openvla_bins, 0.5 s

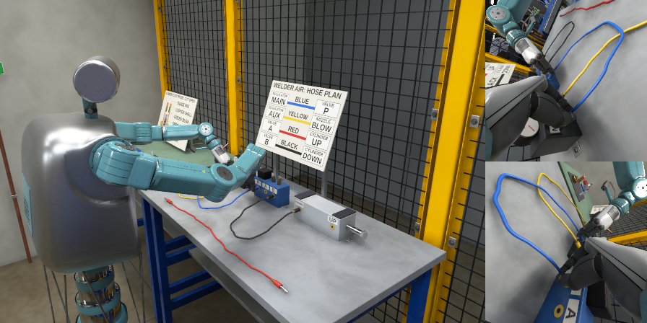R 37 111 1573, 33 79 51, -57 -26 78, 0, tips 16 36 124, 16 55 125, 7 44 63. L -68 63 1715, 26 84 48, -58 -26 77, 0, tips 16 -36 125, 16 -54 126, 6 -45 63. Base. Camera 1534, -2 -94 -34

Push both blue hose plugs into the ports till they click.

128 128 128 128 128 128 30 128 114 131 126 143 131 128 127 134 128 128 128 128 128 128 32 127 143 131 126 108 131 128 128 134 127 128 128
